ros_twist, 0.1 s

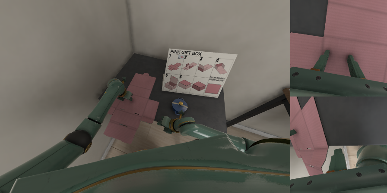R 291 -142 859, 43 40 -81, -41 -71 -57, 0. L 518 40 867, 26 -17 -95, -55 -84 0, 50. Base. Camera 106 -14 1461, 56 -11 -82, -19 -98 0

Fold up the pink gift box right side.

right_twist: {linear: {x: 0.000, y: 0.000, z: 0.000}, angular: {x: 0.00, y: 0.00, z: 0.00}}
right_gripper: {position: 0.000}
left_twist: {linear: {x: -0.018, y: 0.014, z: -0.001}, angular: {x: 0.01, y: -0.05, z: -0.06}}
left_gripper: {position: 0.050}
cmd_vel: {linear: {x: 0.000, y: 0.000}, angular: {z: 0.00}}
